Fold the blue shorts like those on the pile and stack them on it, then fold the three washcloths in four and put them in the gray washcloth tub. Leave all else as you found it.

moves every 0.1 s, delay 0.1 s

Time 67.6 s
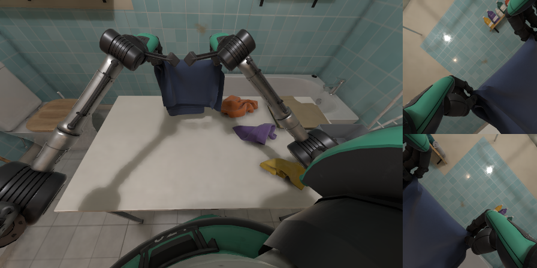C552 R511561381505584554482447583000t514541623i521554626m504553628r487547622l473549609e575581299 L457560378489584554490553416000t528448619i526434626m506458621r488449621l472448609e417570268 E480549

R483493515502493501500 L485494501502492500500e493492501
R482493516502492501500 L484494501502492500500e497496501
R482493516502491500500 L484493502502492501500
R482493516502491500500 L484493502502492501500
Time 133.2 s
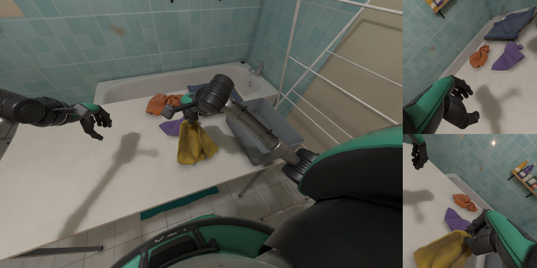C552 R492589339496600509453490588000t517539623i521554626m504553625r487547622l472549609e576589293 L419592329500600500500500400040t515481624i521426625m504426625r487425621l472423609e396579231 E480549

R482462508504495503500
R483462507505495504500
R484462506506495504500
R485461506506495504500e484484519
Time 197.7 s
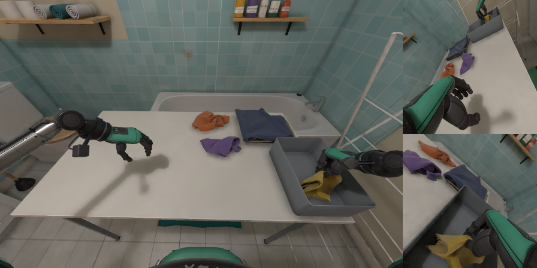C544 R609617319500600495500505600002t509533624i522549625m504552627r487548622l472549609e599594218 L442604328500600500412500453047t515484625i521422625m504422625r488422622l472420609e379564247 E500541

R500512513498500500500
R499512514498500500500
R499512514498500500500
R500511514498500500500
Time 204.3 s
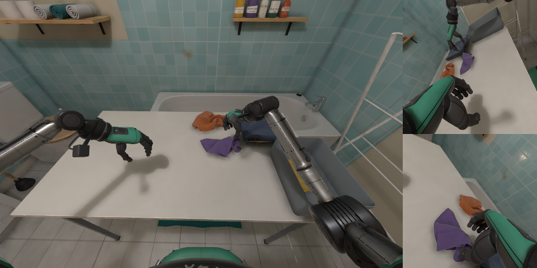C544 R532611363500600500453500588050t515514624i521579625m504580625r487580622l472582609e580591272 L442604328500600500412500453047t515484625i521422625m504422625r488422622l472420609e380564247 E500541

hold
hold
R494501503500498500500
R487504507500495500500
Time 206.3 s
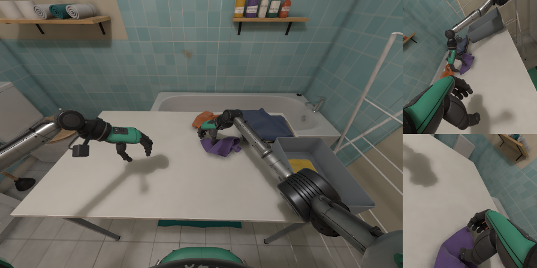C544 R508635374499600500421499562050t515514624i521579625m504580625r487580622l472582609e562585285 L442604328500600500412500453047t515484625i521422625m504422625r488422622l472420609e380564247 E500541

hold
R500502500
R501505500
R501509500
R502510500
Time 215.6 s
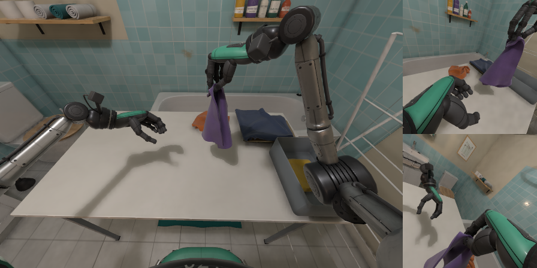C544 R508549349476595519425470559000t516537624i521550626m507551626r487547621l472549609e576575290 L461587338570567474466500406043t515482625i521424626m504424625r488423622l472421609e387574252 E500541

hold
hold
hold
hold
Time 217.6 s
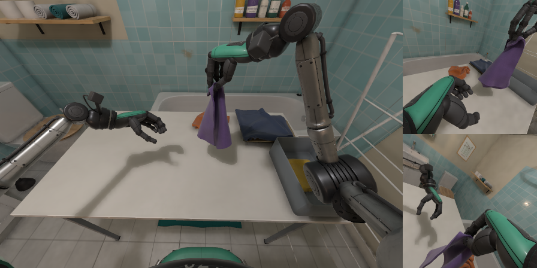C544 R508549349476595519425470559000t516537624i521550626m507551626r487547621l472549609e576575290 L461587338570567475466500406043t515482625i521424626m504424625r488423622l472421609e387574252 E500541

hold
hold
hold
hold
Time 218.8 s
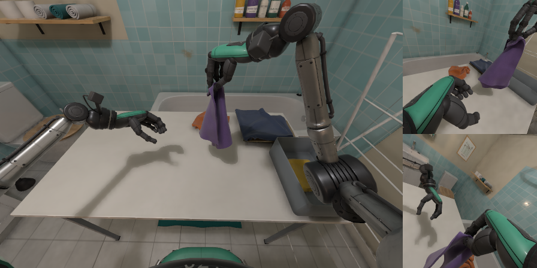C544 R508549349476595519425470559000t516537624i521550626m507551626r487547621l472549609e576575290 L461587338570567475466500406043t515482625i521424626m504424625r488423622l472421609e387574252 E500541

hold
hold
hold
hold
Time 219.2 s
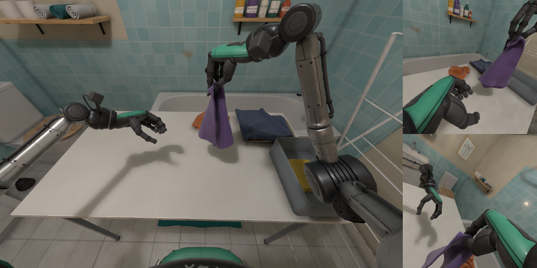C544 R508549349476595519425470559000t516537624i521550626m507551626r487547621l472549609e576575290 L461587338570567475466500406043t515482625i521424626m504424625r488423622l472421609e387574252 E500541

hold
hold
hold
hold
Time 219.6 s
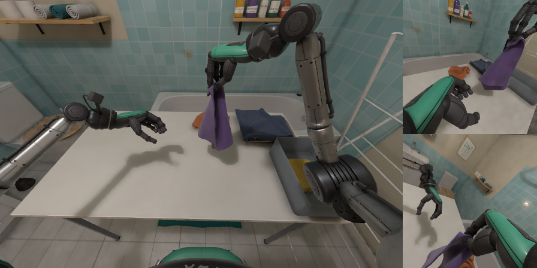C544 R508549349476595519425470559000t516537624i521550626m507551626r487547621l472549609e576575290 L461587338570567475466500406043t515482625i521424626m504424625r488423622l472421609e387574252 E500541

hold
hold
hold
hold
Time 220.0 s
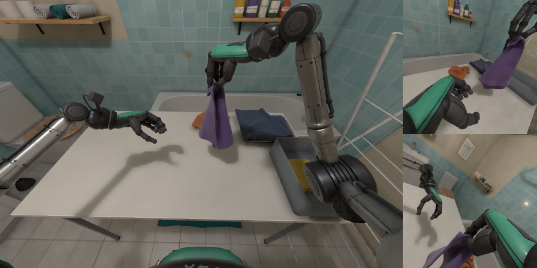C544 R508549349476595519425470559000t516537624i521550626m507551626r487547621l472549609e576575290 L461587338570567475466500406043t515482625i521424626m504424625r488423622l472421609e387574252 E500541

hold
hold
hold
hold
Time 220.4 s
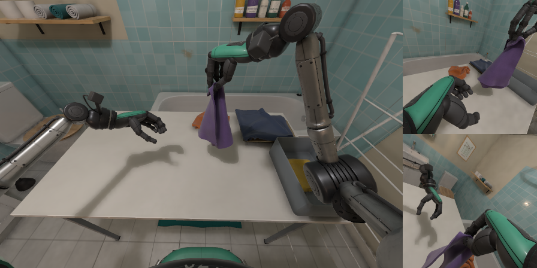C544 R508549349476595519425470559000t516537624i521550626m507551626r487547621l472549609e576575290 L461587338570567475466500406043t515482625i521424626m504424625r488423622l472421609e387574252 E500541

hold
hold
hold
hold
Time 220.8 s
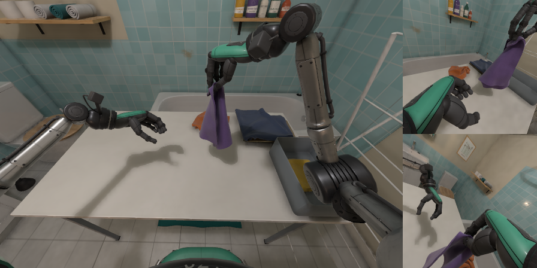C544 R508549349476595519425470559000t516537624i521550626m507551626r487547621l472549609e576575290 L461587338570567475466500406043t515482625i521424626m504424625r488423622l472421609e387574252 E500541

hold
hold
hold
hold
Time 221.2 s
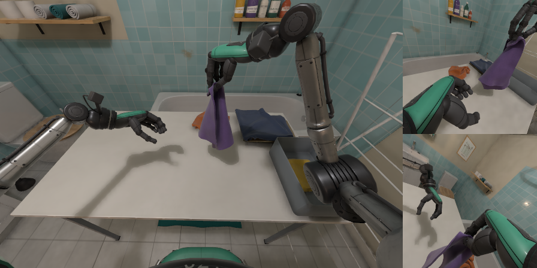C544 R508549349476595519425470559000t516537624i521550626m507551626r487547621l472549609e576575290 L461587338570567475466500406043t515482625i521424626m504424625r488423622l472421609e387574252 E500541

hold
hold
hold
hold
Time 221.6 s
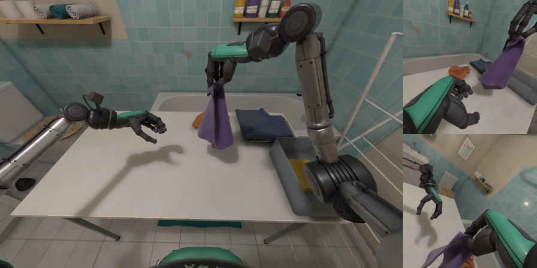C544 R508549349476595519425470559000t516537624i521550626m507551626r487547621l472549609e576575290 L461587338570567475466500406043t515482625i521424626m504424625r488423622l472421609e387574252 E500541

hold
hold
hold
hold
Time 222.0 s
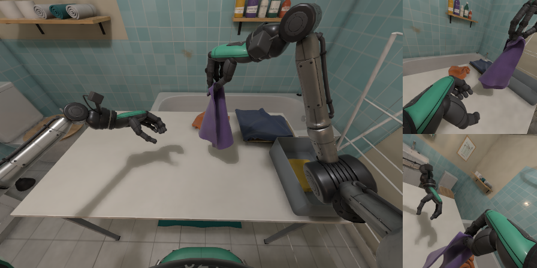C544 R508549349476595519425470559000t516537624i521550626m507551626r487547621l472549609e576575290 L461587338570567475466500406043t515482625i521424626m504424625r488423622l472421609e387574252 E500541

hold
hold
R500499500500502500500 L501499500500499499500t500502500i500498500m500498500r500499500l500498500
R499499500500505500500 L500499500500497499500
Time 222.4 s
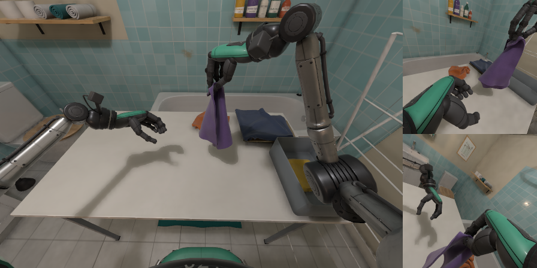C544 R508549349476595519425470559000t516537624i521550626m507551626r487547621l472549609e576575290 L461587338570567475466500406043t515482625i521424626m504424625r488423622l472421609e387574252 E500541

R499499500499508500500 L500499499499495499500l500499500
R499499500499511500500 L500498498499494499500
R499499501499512500500 L500498499500493499500
R498500501500512500500 L499498499500493499500
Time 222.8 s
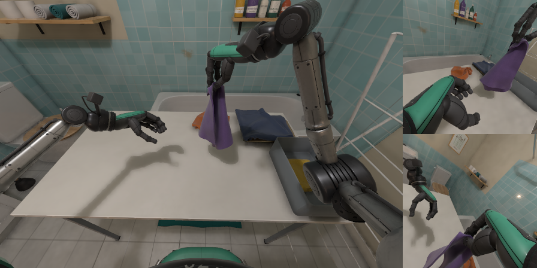C544 R508549349480596521435471570000t516537624i521550626m507552626r487547621l472549609e575574290 L462586338573565481474500403047t515484625i521422625m504422625r488422622l472420609e385573249 E500541

R498499501500512500500 L499498499500493498500
R499499501499512500500 L500498499500493498500
R499499501499512499500 L500498499499493499500
R498500501499511499500 L500498499499493499500
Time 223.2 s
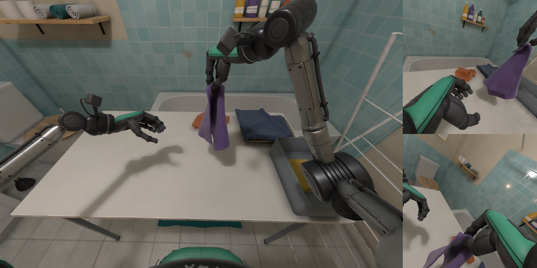C544 R508549350483596523447472580000t516537624i521550626m507552627r487547621l472549609e574574291 L462585338576564488483501401047t515484625i521422625m504422625r488422622l472420609e384572246 E500541

R498500501499511500500 L500498499500493499500
R499500501499512500500 L500499499500494499500
R499499501499512499500 L500499499500494498500
R498499501499512499500 L500498499500493498500
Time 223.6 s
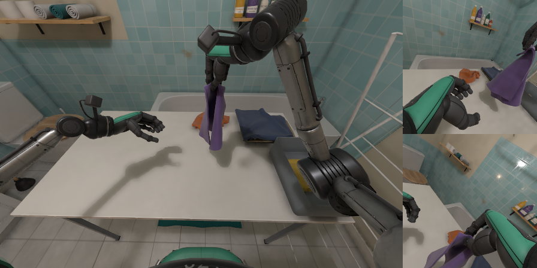C544 R507549350489596524463473589000t515537624i521550626m507552627r487547621l472549609e572572293 L462584338578562496494500400047t515484625i521422625m504422625r488422622l472420609e382570242 E500541

R498499501500512500500 L499498499500493499500e495492495
R499500501499511500500 L500498499499493499500
R499499501499511499500 L500498499499493499500
R498499501499512499500e495491505 L501498499500493499500
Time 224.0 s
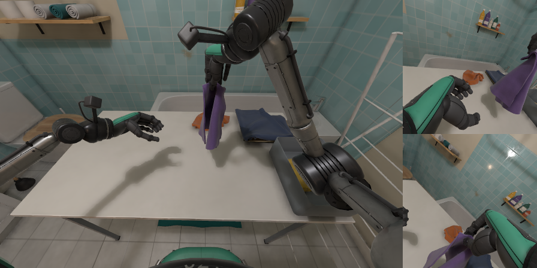C544 R507549351493597525476474594000t515537624i521550626m507552627r487547621l472549609e569571294 L462583338579561503503500400047t515484625i521422625m504422625r488422622l472420609e380567241 E500541

R498500501499512499500e499488506 L500499499500494499500
R499499502499512500500 L500498499500494498500
R499500502499512500500 L501498499500493498500
R498499501499511500500e497488506 L501498499500493499500
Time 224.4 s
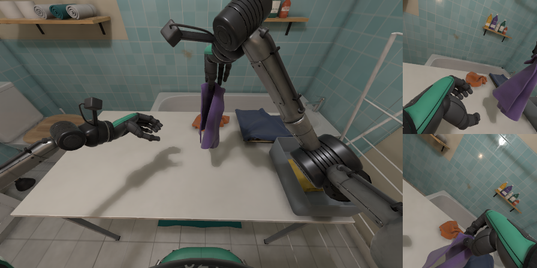C544 R507549352498597524494476597000t515537624i521550626m507552627r487547621l472549609e567567296 L462583338580559510513500401047t515484625i521422625m504422625r488422622l472420609e379567239 E500541

R498499501499511500500e501484507 L501498499500493499500
R499499501499512500500m498484491e502483507 L501498499500493499500
R499500501499512500500e500482506 L502498499501494499500
R498499502499511500500e502479506 L502498499501494499500
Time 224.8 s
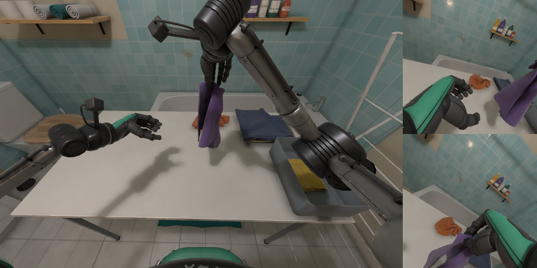C544 R506549352502597523512477597000t514537624i521550625m506552627r487547621l472549609e567559300 L462582338579557520524500403047t515484625i521422625m504422625r488422622l472420609e381571236 E500541

R498499502499511501500e508469507 L502498499501493499500
R498500501499511501500e511461507 L502499499500493499500e506512497
R499499502499512500500e508458506 L503498500500493498500
R499499502499512500500e503462504 L504498500500493498500
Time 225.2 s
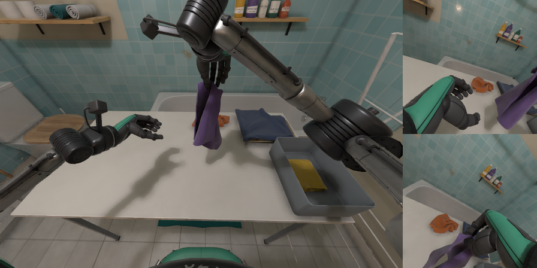C544 R505549353506598521529478593000t514537624i521550625m506552627r487547621l472549609e570544303 L463581338578556528534500406047t515484625i521422625m504422625r488422622l472420609e384576235 E500541

R498499501499511501500e500465502 L504498500501493499500
R498499501499511501500e499467500 L504498499501494499500
R499499502499511501500e494471500 L504498499501494499500
R499499502498511500500e492472499 L504498499500493499500
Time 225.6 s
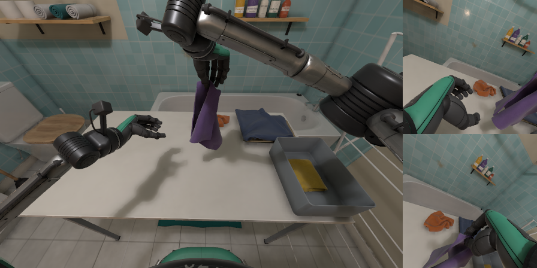C544 R505549354508598519545479587000t514537624i521550625m506552627r487547621l472549609e569530303 L464580338576554537543500410047t515484625i521422625m504422625r488422622l472420609e389583234 E500541

R499500502498512500500e489475499 L504499500500493499500
R498498502499512501500e489476498 L505497501501493499500
R498500501499511501500e488479497 L505498500501493499500
R499498501499511500500e487480497 L505497500501494499500
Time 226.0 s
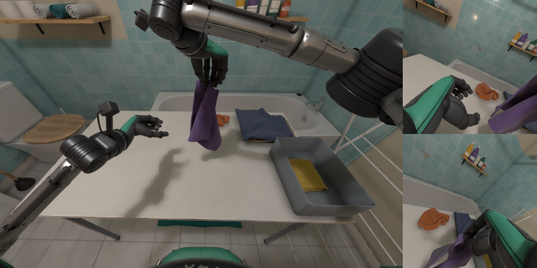C544 R505549355510598516558481579000t513537624i521550625m506552627r487547621l472549609e566522302 L466579339573552544552500414047t515484625i521422625m504422625r488422622l472420609e393587234 E500541

R500500502499512500500e486483497 L505499499500494499500
R499499502499511501500e485483497 L505498500500494499500
R499499502500509501500e489487497 L504498500501494499500
R499500501500507500500e491493498 L503499500500496499500
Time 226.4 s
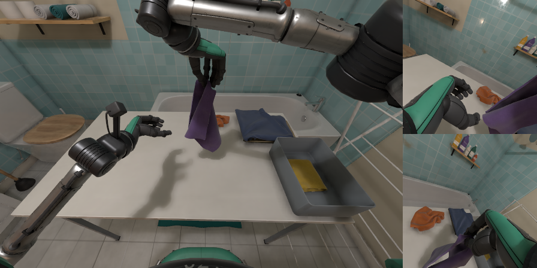C544 R505549356512598512571483568000t513537623i521549625m506552627r487547621l472549609e559513301 L468579339569551552560500420047t515484625i521422625m504422625r488422622l472420609e401593235 E500541

L502499500500498499500
hold
hold
hold
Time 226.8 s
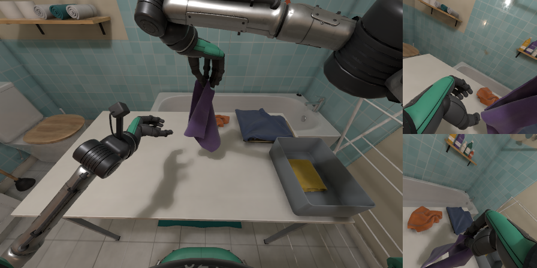C544 R504549356513598512573482566000t513537623i521549625m506552627r487547621l472549609e558512301 L468579339568550553562499421047t515484625i521422625m504422625r488422622l472420609e402594235 E500541

hold
hold
hold
hold
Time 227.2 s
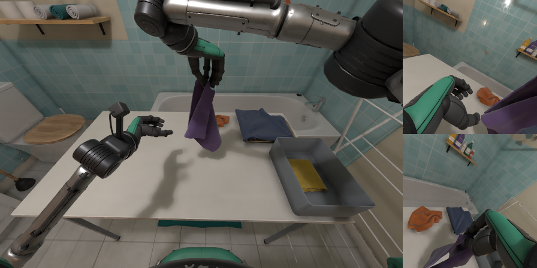C544 R504549356513598512573482566000t513537623i521549625m506552627r487547621l472549609e558512301 L468579339568550553562499421047t515484625i521422625m504422625r488422622l472420609e402594235 E500541

hold
hold
hold
hold
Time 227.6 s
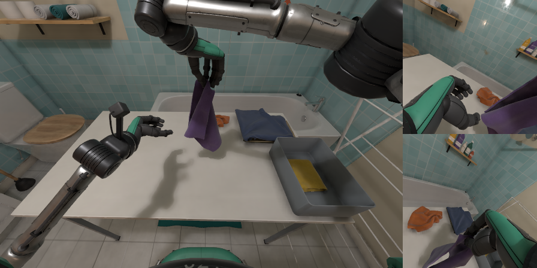C544 R504549356513598512573482566000t513537623i521549625m506552627r487547621l472549609e558512301 L468579339568550553562499421047t515484625i521422625m504422625r488422622l472420609e402594235 E500541

hold
hold
hold
hold
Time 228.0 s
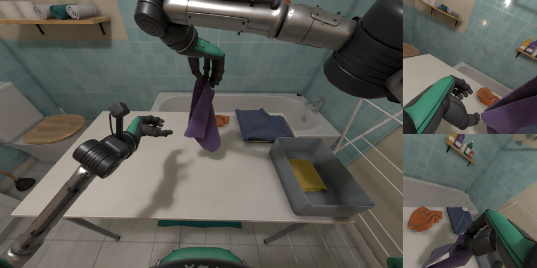C544 R504549356513598512573482566000t513537623i521549625m506552627r487547621l472549609e558512301 L468579339568550553562499421047t515484625i521422625m504422625r488422622l472420609e402594235 E500541

hold
hold
hold
hold
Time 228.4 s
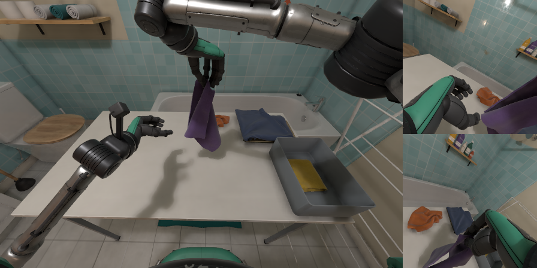C544 R504549356513598512573482566000t513537623i521549625m506552627r487547621l472549609e558512301 L468579339568550553562499421047t515484625i521422625m504422625r488422622l472420609e402594235 E500541

hold
hold
hold
hold
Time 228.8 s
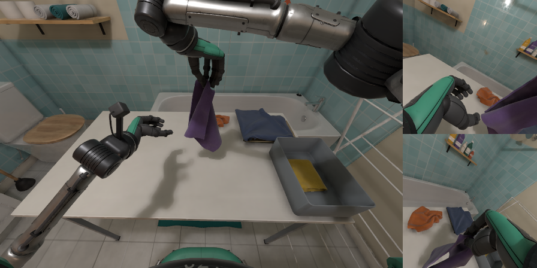C544 R504549356513598512573482566000t513537623i521549625m506552627r487547621l472549609e558512301 L468579339568550553562499421047t515484625i521422625m504422625r488422622l472420609e402594235 E500541

hold
L502498502501501498500t500498500i500501500m500501500r500501500
L504496504503503496500m500501500r500504500l500504500
L507494508504505493500t500489498i500506499m500503499
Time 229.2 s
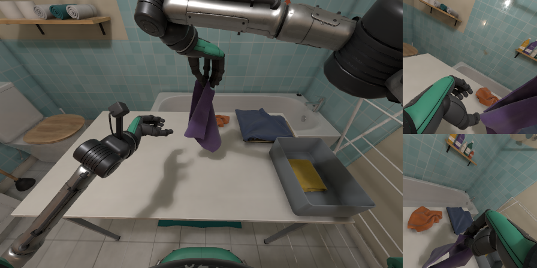C544 R504549356513598512573482566000t513537623i521549625m506552627r487547621l472549609e558512301 L469578340571547553560499420045t515483625i521423626m504423625r488423622l472421609e402595235 E500541

L509493510505506491500t500498500i500502500m500502500r500502500l500501500
L510492511506506491500t500493499i500504500m500502500r500501500l500501500
L510492511506506491500t501484497i500508499m500505500
L510493511506506490500t500499500i500501500m500501500
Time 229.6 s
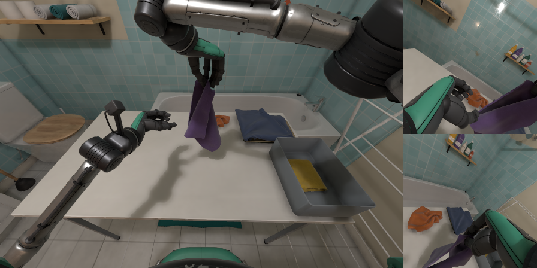C544 R504549356513598512573482566000t513537623i521549625m506552627r487547621l472549609e558512301 L474575345581533549552499415030t515473623i521429625m504426625r488426622l472423609e403595237 E500541

L511493511506506490500t500507501i500498500
L511492511506506490500
L510492511506506490500
L508494509505505492500i500499500
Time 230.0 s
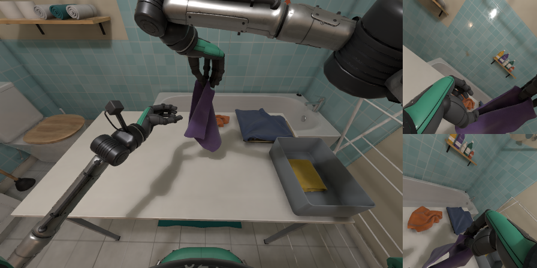C544 R504549356513598512573482566000t513537623i521549625m506552627r487547621l472549609e558512301 L478571349588518544545499411037t515479624i521427625m504426625r488426622l472424609e404596239 E500541

L505496506503503495500
L502497503502502497500
hold
L500500499500500500500
